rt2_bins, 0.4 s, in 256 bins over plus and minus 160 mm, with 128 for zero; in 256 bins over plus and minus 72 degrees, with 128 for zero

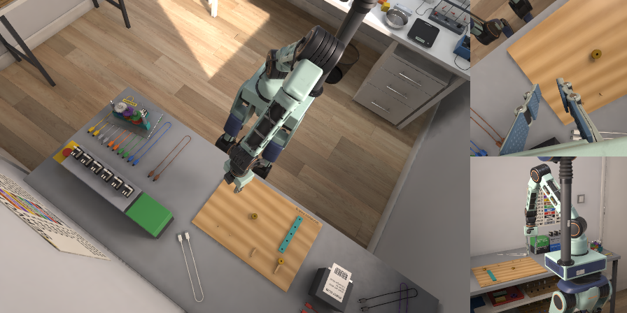R 442 92 128, 0 0 -100, 33 94 0, 36. Base. Camera 781 187 1173, -39 -14 -91, -56 82 11

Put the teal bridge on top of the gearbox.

0 127 218 116 128 128 140 189 128 128 128
